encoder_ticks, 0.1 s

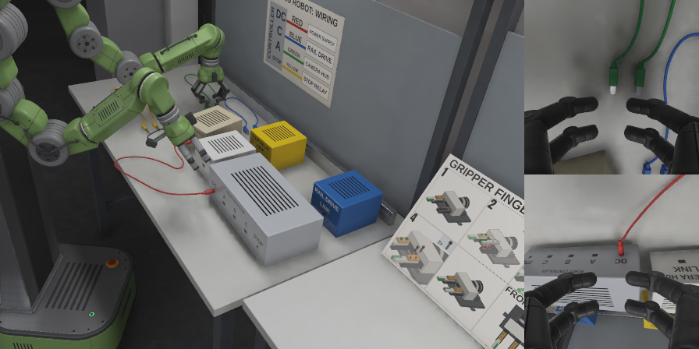R joints -7 -12 41 101 45 -125 -65, 534 -139 958, 48 7 -87, -41 90 -15, 30, tips 18 -23 130, 18 23 131, -18 23 130, -18 -23 131. L joints 28 15 20 77 59 -146 -123, 492 420 853, 0 0 -100, 89 45 0, 29, tips 18 23 130, 18 -22 130, -18 -23 130, -18 23 130. Torso joints 718. Base. Camera 704 -1273 1726, 0 82 -57, 100 4 7
1969,1906,2517,3199,2557,620,1308,30,18,-23,130,18,23,131,-18,23,130,-18,-23,131,2370,2220,2275,2923,2717,384,650,29,18,23,130,18,-22,130,-18,-23,130,-18,23,130,718,0,0,2048

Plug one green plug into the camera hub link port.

1969,1906,2517,3199,2557,621,1307,30,18,-23,131,18,23,131,-18,23,130,-18,-23,131,2373,2219,2269,2929,2710,396,639,23,18,17,130,18,-17,130,-18,-18,130,-18,18,130,718,0,0,2048
